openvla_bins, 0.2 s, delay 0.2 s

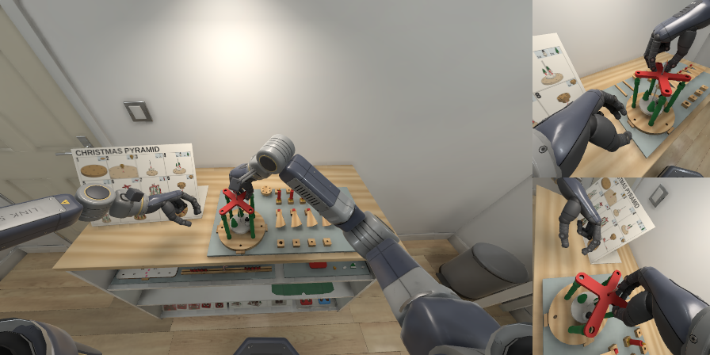R -75 54 578, 0 72 69, -75 -46 47, 15, tips 14 30 124, 24 60 125, 6 60 126, -10 43 56, -22 42 51. L -237 125 567, 55 71 43, -27 65 -71, 31, tips 15 -24 124, 24 -70 125, 6 -70 125, -10 -40 66, -21 -39 60. Base. Camera 614, 0 -74 -67

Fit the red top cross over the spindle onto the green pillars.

128 128 128 128 128 128 1 128 128 128 128 128 128 128 128 128 128 128 128 128 128 128 128 128 128 128 128 128 82 128 128 128 128 128 128 128 128 128 128 128 128 128 128 128 128 128 128
